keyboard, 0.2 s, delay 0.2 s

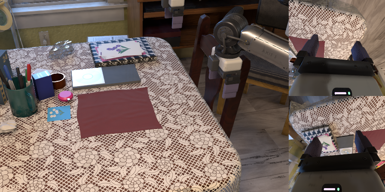R 117 537 1274, 0 100 0, 21 0 -98, 94. L 233 554 838, 0 100 0, 22 0 -98, 94. Base. Camera 1471, 0 58 81, 100 -1 0

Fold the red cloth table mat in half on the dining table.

R> r10 L> r10
